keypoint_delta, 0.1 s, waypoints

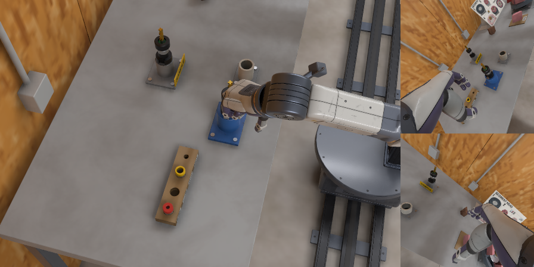R 214 886 1122, 0 100 0, -97 0 26, 96, tips 15 -12 123, 21 106 124, 4 106 125, -13 107 122, -28 104 102. L 80 913 600, 0 100 0, 65 0 -76, 52, tips 15 -13 124, 24 -81 125, 6 -80 126, -10 -40 66, -22 -39 60. Camera 1184, -2 85 52, 100 2 0

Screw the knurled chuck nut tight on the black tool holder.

done
